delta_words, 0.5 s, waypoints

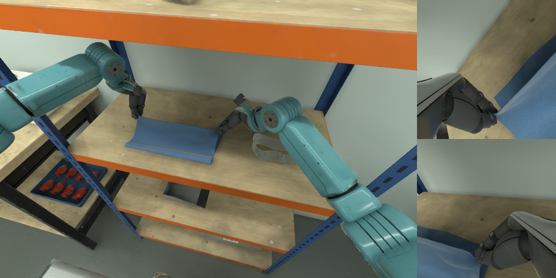R 37 420 434, -71 70 1, 23 22 95, 0, tips 12 44 124, 21 47 124, 3 50 127. L -247 420 510, -19 97 -18, -23 -22 -95, 0, tips 14 -42 124, 22 -50 126, 4 -41 122. Camera 1444, 0 73 69, 100 0 0

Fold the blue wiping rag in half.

R right 4 down 16 away 15 tipnear 6 tipleft 2t506529485i497482490m503488493 L right 4 down 16 away 16 tipnear 6 tipleft 2t505471485i496523489m501505497
